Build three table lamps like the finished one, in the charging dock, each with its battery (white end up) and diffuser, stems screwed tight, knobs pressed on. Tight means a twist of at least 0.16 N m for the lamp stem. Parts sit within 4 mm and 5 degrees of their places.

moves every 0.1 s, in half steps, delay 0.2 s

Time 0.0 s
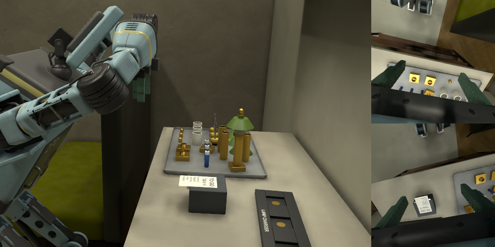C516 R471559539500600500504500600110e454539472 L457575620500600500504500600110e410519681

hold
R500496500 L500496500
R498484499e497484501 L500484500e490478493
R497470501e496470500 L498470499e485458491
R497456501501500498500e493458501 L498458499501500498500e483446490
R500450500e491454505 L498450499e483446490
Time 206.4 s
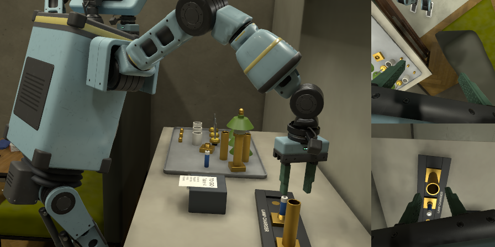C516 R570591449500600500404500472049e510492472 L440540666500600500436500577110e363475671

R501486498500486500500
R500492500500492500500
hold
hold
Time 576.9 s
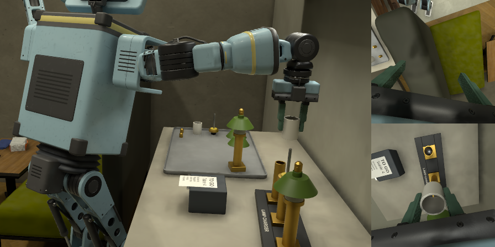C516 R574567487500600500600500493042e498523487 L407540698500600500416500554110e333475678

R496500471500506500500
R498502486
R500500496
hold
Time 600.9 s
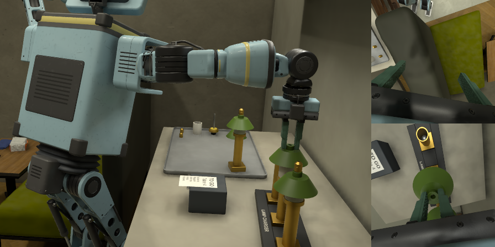C516 R573576480500600500599500489021e496525486 L407540698500600500416500554110e333475678

R500506500
R500506500
R500506500
R500506500
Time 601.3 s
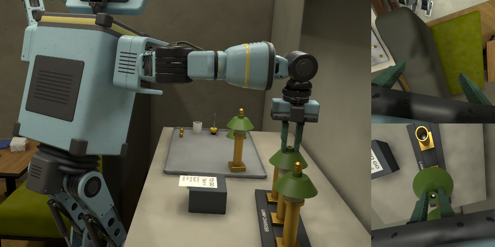C516 R573578480500600500599500489021e496526486 L407540698500600500416500554110e333475678

R499506502
R499506502
R498506499e501510498
R500504500
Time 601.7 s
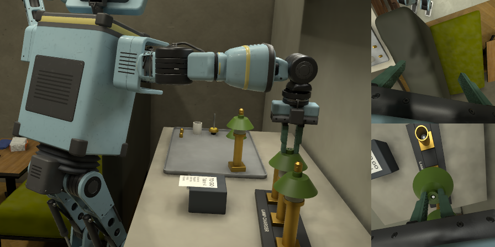C516 R573579481500600500599500489021e496526486 L407540698500600500416500554110e333475678

R500506500
R500506500
R500506500
R500506500
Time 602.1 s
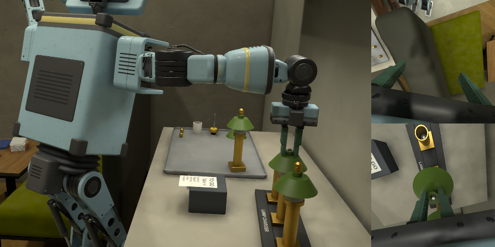C516 R573581480500600500599500489021e496528485 L407540698500600500416500554110e333475678

R500504500
R500500500
hold
hold
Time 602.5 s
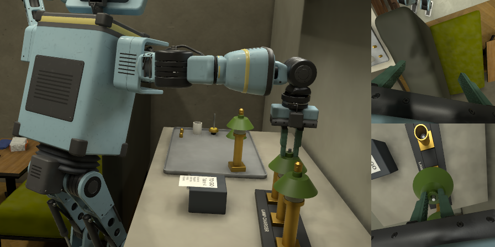C516 R573581481501600500599499489021e496528485 L407540698500600500416500554110e333475678

hold
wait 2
R498500499500500500514
R498500499500500500512
hold
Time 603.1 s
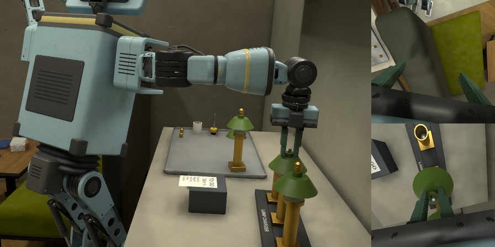C516 R573581480500600500599500489030e496528485 L407540698500600500416500554110e333475678

hold
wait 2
R500494500
R500486500
R501480498
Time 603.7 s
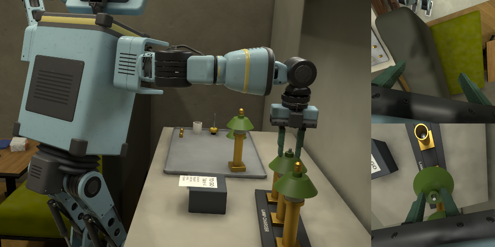C516 R573581480500600500599500489033e496528485 L407540698500600500416500554110e333475678

R501476498
R501476498
R501478498501500503500
R503484499
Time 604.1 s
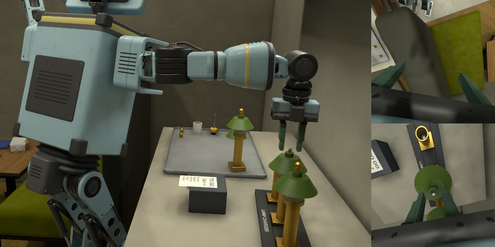C516 R573576480500600500599500489033e496525486 L407540698500600500416500554110e333475678

R502490501
R500496500
R500498500
hold
